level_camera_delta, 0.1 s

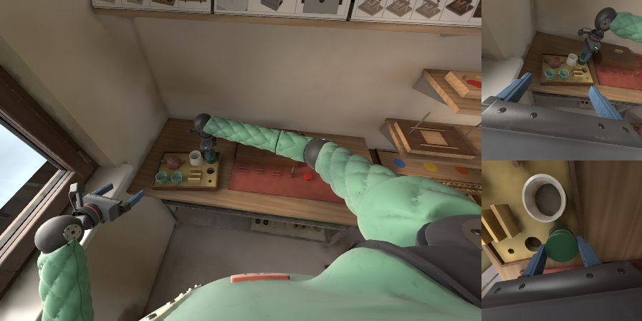R -162 784 652, -1 100 1, 2 -1 100, 57. L -393 583 318, 19 50 84, 98 0 -22, 110. Base. Head -13 52. Camera 869, 0 79 61, 100 0 0

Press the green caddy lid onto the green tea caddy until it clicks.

R500502500500500500494 L500500500 B500500500 E501500
